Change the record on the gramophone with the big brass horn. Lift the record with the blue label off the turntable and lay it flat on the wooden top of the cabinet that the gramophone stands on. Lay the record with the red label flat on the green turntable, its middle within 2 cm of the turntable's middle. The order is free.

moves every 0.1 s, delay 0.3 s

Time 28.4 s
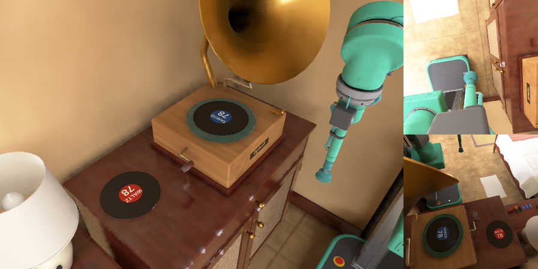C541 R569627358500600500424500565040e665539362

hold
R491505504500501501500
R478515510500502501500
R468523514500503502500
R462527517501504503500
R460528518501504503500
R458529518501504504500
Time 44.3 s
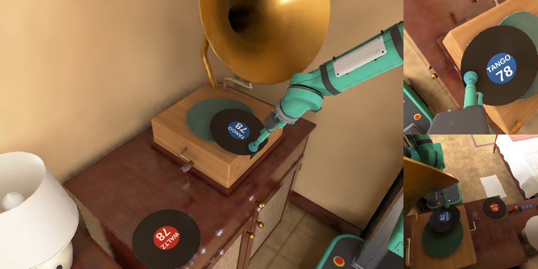C541 R547678433471591530457460581000e637547378

hold
R500503500
R503495497
R505485493500500498500
R505475484499500496500
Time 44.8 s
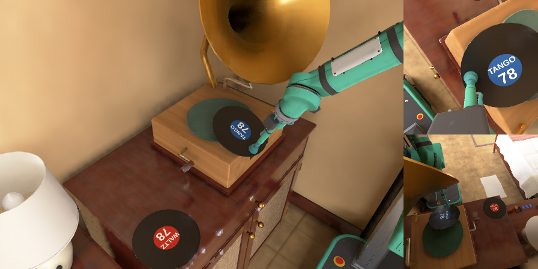C541 R547680433471592528457462582000e635548380

R505472476497500494500
R502478472496501492500
R499486473495501491500
R498494483496500493500
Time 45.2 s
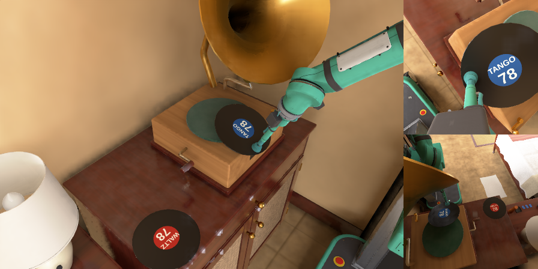C541 R549674429475593527456464582000e639546377

hold
hold
hold
hold
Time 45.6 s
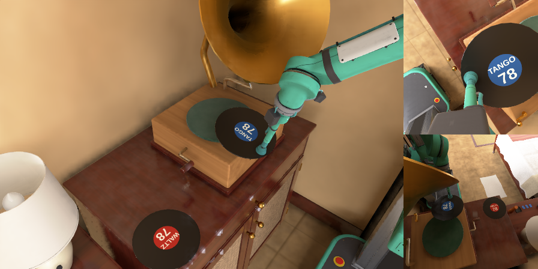C541 R550667418486597522453474584000e639544374

R499500500501500500500
R489501499
R472503496501500501500
R458507493501500502500
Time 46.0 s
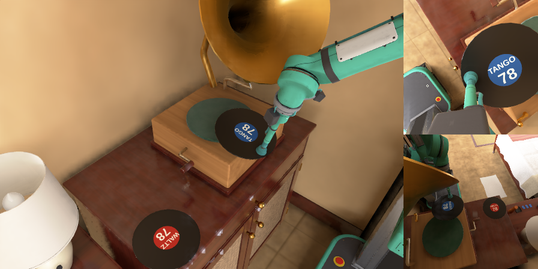C541 R550667418486597521453475585000e638544374

R451508491
R448508490501499503500
R447508490500497503500
R446507490499495503500
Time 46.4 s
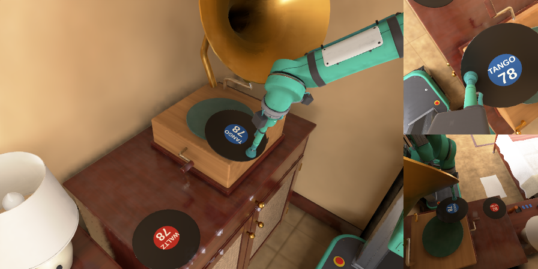C541 R540669416485596522453474584000e630548375

R446507491498494503500
R447508491499494502500
R447508491499495502500
R449508491499495502500
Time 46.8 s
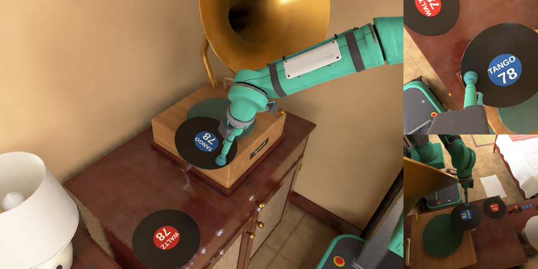C541 R516672411483596521451473583000e614557376

R454507493498495501500
R459507494498495501500
R466507497499496500500
R473507499499497500500
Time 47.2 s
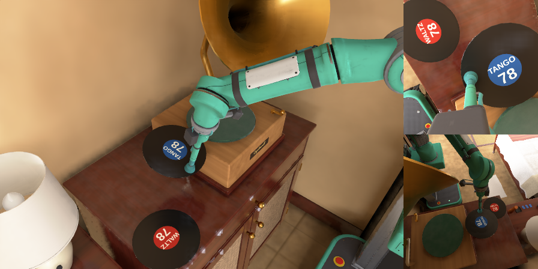C541 R494676407480596517444474579000e598571377

R476507500499498500500
R477507500499498500500
R480512502499497499500
R488523506498497498500
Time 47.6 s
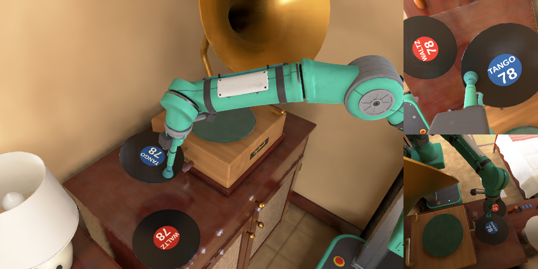C541 R478679405480597513439477576000e586586378

R495532510497496497500
R504538511497496495500
R514542510496496494500
R517541507496495494500
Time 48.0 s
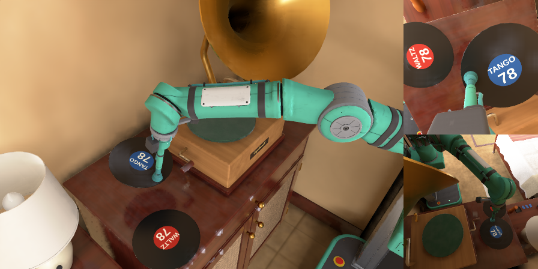C541 R471686406483598510436481574000e578604380

R513534505497496494500
R507526502498498496500
R502517501
R500509501
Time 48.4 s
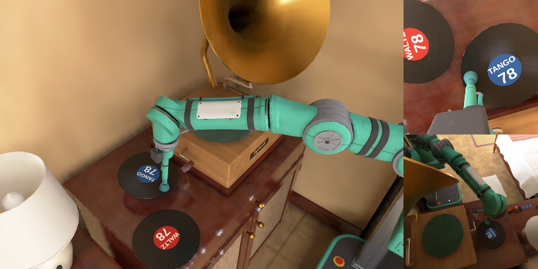C541 R476703411491600503429491570000e576617386

R500509500500500500530
R500510500
hold
hold
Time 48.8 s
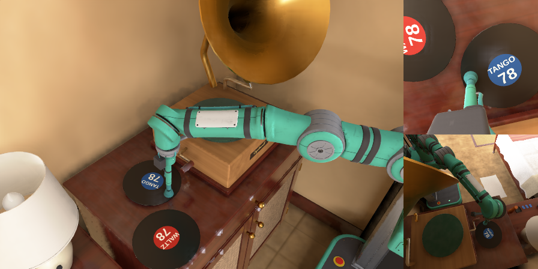C541 R478710411494600502428495569000e575624387

hold
hold
hold
hold
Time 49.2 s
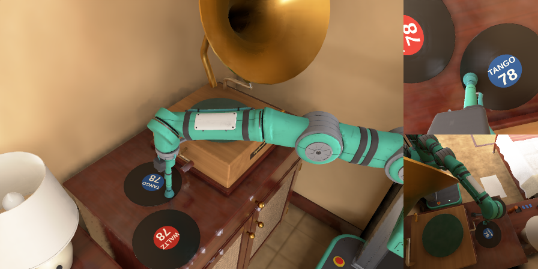C541 R478713411495600501428495569040e575625387

R501499499
R502490493
R504479486500501499500
R506471476500503499500
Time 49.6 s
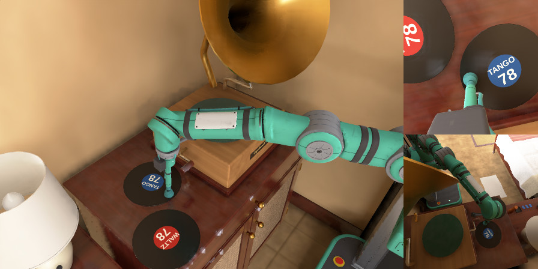C541 R478712411494600501428495569040e575624387

R507471468499504499500
R509478461499504499500
R510489455499504498500
R510494453500504498500
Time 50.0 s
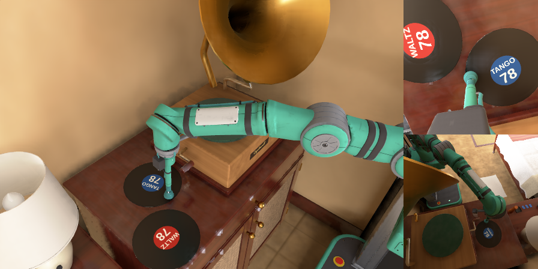C541 R479705405495600501429496570040e576615384

R510497453500504499500
R510498453499504499500
R510498454499504498500
R509498455499504498500
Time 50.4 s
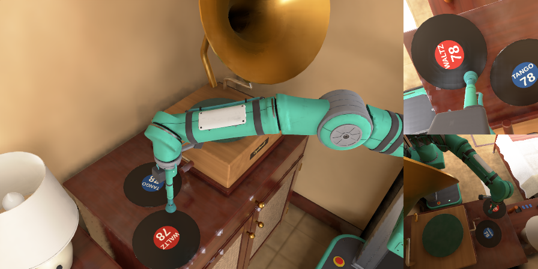C541 R482699386497600501434497575040e578602374

R509498457499503499500
R508498463499503499500
R506499472
R503498485500501500500
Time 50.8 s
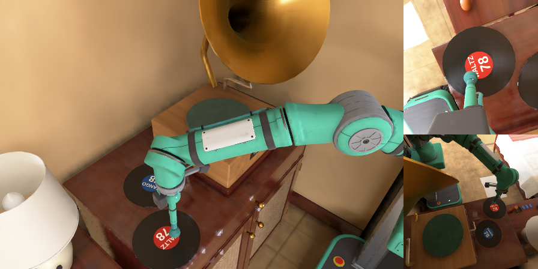C541 R486699368499600501438499578040e580596364

hold
hold
hold
R501499500
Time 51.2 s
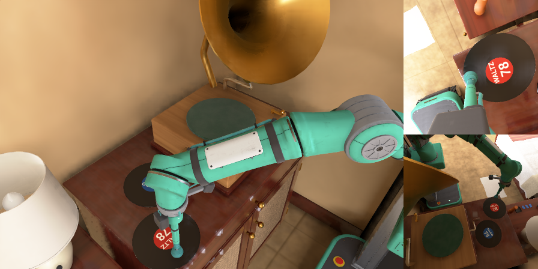C541 R489699353500600500441500581040e581594358

hold
R502504501500500500460
R502514502
R503520503
R503519503
